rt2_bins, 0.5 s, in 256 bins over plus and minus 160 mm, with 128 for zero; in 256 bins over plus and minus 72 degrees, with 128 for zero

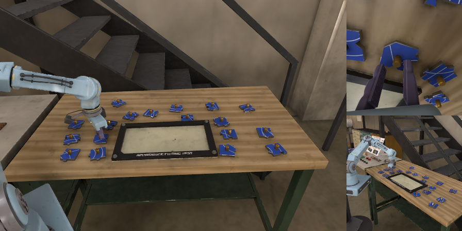R 416 275 41, -1 0 -100, 8 100 0, 31. Base. Camera 178 -485 594, 54 63 -56, 75 -66 -3

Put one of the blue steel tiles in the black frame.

0 128 125 117 127 128 128 255 128 128 128
